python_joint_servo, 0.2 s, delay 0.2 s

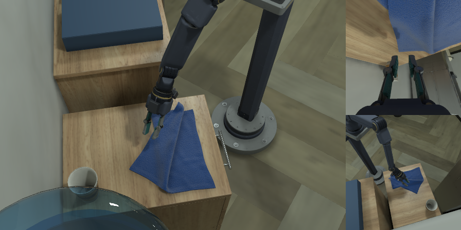R joints 6 78 -13 87 -46 -25 39, 644 -107 704, 54 5 -84, -8 100 1, 24. Camera 1124 328 1754, -45 -33 -83, -58 82 -1
arm.servo_j([0.111, 1.366, -0.221, 1.517, -0.800, -0.441, 0.675])
arm.gripper.move(0.024)

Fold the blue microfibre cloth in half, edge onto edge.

arm.servo_j([0.406, 1.472, 0.264, 1.220, -1.370, 0.019, 0.847])
